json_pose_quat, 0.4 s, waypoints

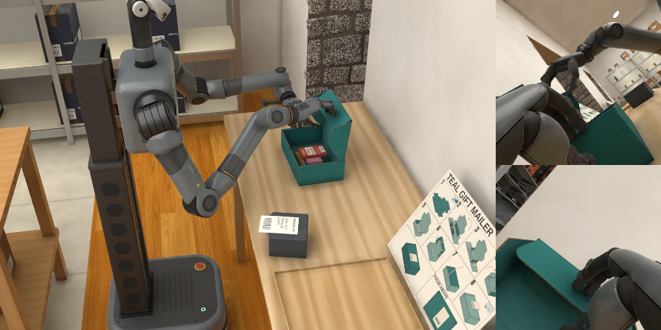R 609 2 999, 62 25 -75, 69 28 67, 48, tips 17 16 124, 27 80 125, 6 82 124, -16 82 121. L 554 174 871, 9 -79 -61, -7 61 -79, 31, tips 17 -23 124, 26 -71 125, 6 -70 124, -15 -70 121. Base. Camera 182 -1681 2021, 8 81 -57, 99 -12 -3
{"right": {"position": [0.609, 0.002, 0.999], "rotation": [0.198, 0.522, 0.774, 0.297], "gripper": 0.048, "thumb": [0.017, 0.016, 0.124], "index": [0.027, 0.080, 0.125], "middle": [0.006, 0.082, 0.124], "ring": [-0.016, 0.082, 0.121]}, "left": {"position": [0.554, 0.174, 0.871], "rotation": [0.028, -0.051, 0.896, -0.440], "gripper": 0.031, "thumb": [0.017, -0.023, 0.124], "index": [0.026, -0.071, 0.125], "middle": [0.006, -0.070, 0.124], "ring": [-0.015, -0.070, 0.121]}, "base": [0.000, 0.000, 0.000]}

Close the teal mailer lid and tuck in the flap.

{"right": {"position": [0.616, 0.003, 0.989], "rotation": [0.188, 0.526, 0.776, 0.291], "gripper": 0.044, "index": [0.027, 0.078, 0.125], "middle": [0.006, 0.077, 0.125], "ring": [-0.015, 0.075, 0.121]}, "left": {"position": [0.554, 0.174, 0.865], "rotation": [0.023, -0.053, 0.899, -0.434], "gripper": 0.016, "index": [0.026, -0.070, 0.125], "middle": [0.006, -0.063, 0.123], "ring": [-0.015, -0.071, 0.121]}}
